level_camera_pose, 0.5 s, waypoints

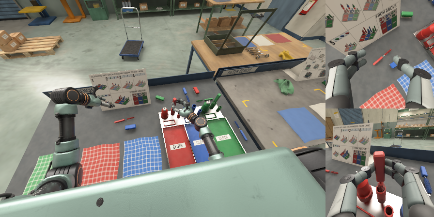R 88 616 464, -56 17 81, 82 1 57, 17, tips 0 -17 145, 12 17 146, -12 17 146. L -340 539 399, 23 85 48, 90 0 -43, 61, tips 0 40 145, 12 -38 146, -12 -39 146. Base. Head -10 56. Camera 788, 0 83 56, 100 0 0
R522654366444517581582501557017t500500500i500500500m500500500 L415635350523585548590500457061t500500500i500500500m500500500 B500500500 E500500

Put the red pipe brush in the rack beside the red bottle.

R522657366444517581582500557002t500516493i500487495m500487495 L415635350522585548590500457062
